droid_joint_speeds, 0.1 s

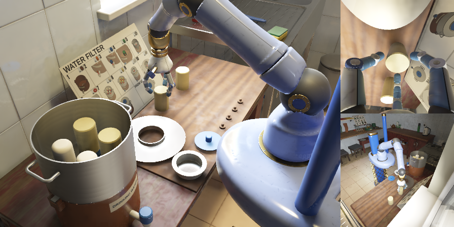R joints -13 55 -30 82 32 51 -22, 600 -63 100, 0 -1 -100, 100 -9 0, 65, tips 0 -41 146, 35 20 147, -35 21 146. Torso joints 585. Base. Camera -148 672 805, 54 -57 -62, -73 -68 -1

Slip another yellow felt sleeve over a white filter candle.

[0.02, 0.04, 0.03, 0.00, 0.01, -0.05, -0.01, 0.54, 0.000, 0.000, 0.000, 0.000, 0.000, 0.000, 0.000, 0.000, 0.000, 0.000, 0.000, 0.000, 0.00]
